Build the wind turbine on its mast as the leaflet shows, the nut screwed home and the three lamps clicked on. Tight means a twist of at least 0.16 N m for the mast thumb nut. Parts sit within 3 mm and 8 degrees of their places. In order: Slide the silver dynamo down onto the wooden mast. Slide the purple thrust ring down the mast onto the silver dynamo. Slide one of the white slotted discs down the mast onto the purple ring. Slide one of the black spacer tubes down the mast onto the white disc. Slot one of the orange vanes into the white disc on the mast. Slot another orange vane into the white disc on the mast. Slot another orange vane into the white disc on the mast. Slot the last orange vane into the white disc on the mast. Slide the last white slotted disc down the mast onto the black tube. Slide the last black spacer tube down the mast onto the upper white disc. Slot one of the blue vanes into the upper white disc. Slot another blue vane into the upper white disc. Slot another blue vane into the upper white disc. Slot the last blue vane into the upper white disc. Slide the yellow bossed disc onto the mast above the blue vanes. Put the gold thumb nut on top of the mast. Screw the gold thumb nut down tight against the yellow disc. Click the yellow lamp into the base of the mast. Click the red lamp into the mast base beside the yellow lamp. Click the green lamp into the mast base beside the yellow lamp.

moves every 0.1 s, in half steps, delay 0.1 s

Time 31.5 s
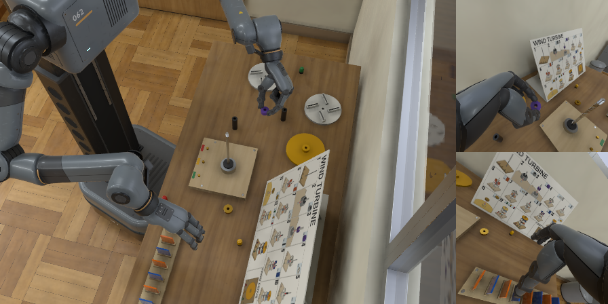C560 R466796362502600500591498458096t517487622i529606623m506607625r482607621e356760395 L523782446456581462425490566007t517471623i525439624m506455563r486457557e487750561

L420450426500542502500
L422452424500542500500
L430460432500538500500
L438470445498532502500
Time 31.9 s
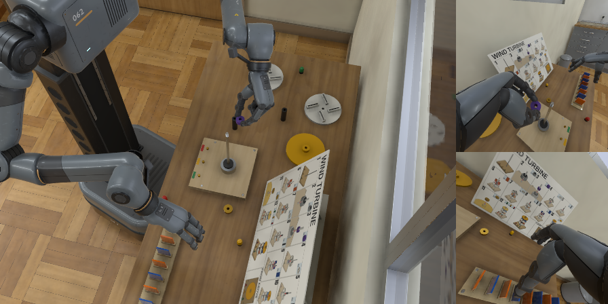C560 R466796362502600500591498458096t517487622i529606623m506607625r482607621e356760395 L506772431446581477448490585007t517471623i525439624m506455563r486457557e495749548

L460494463498520502500
L482518483500510500500
L495518495
hold
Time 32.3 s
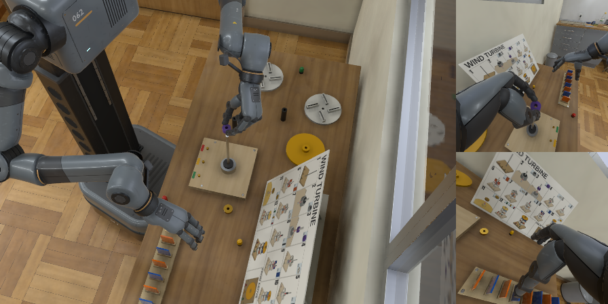C560 R466796362502600500591498458096t517487622i529606623m506607625r482607621e356760395 L501773426444581483457489590007t517471623i525439624m506455563r486457557e497749542

hold
hold
L500504500
L502510500502500500500
L502514500t505482494
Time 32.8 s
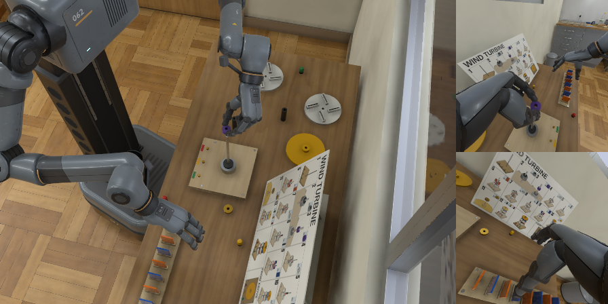C560 R466796362502600500591498458096t517487622i529606623m506607625r482607621e356760395 L501774426444581483457489590007t517471623i525439624m506455563r486457557e496749542

L502512500
L502508500
L502502502
L500500502
